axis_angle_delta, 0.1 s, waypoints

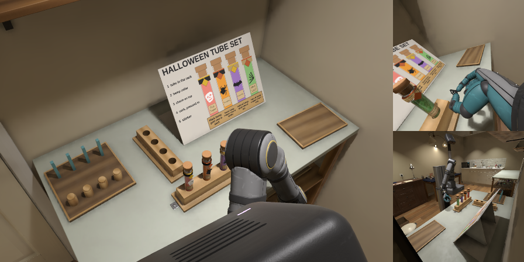R 342 -344 99, 91 14 -39, 7 -98 -20, 2, tips 14 28 90, 15 49 92, 5 36 57. Base. Camera -71 211 960, 55 -39 -74, -57 -82 0

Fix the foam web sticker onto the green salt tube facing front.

position: 1.0 2.2 0.1; rotation: 0.50 -0.72 -0.49 13.5; gripper: 0.0; thumb: 0.0 0.1 0.0; index: 0.0 -0.2 -0.1; middle: 0.0 0.0 0.0
base: 0.0 -0.1 0.0
